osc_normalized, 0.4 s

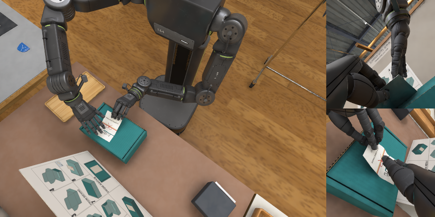R 577 -142 107, 1 -21 -98, 25 95 -21, 24, tips 47 87 62, 22 120 81, 3 127 88, -15 122 82, -34 103 72. L 524 -51 113, 91 -1 -41, -41 1 -91, 0, tips 13 -34 104, 17 -43 106, 4 -43 104, -10 -40 102, -23 -40 92. Base. Camera 709 240 861, -39 -16 -91, -50 87 6

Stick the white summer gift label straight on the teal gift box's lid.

[0.000, 0.000, 0.005, 0.000, 0.000, 0.000, 0.43, 0.000, 0.000, 0.000, 0.000, 0.000, 0.000, 0.000, 0.006, -0.001, 0.000, 0.000, 0.000, 0.000, 0.000, 0.000, 0.000, 0.000, 0.000, 0.000, 0.000, 0.000, 1.00, 0.000, 0.000, 0.000, 0.000, 0.000, 0.000, 0.000, 0.000, 0.000, 0.000, 0.000, 0.000, 0.000, 0.000, 0.000, 0.000, 0.000, 0.000]
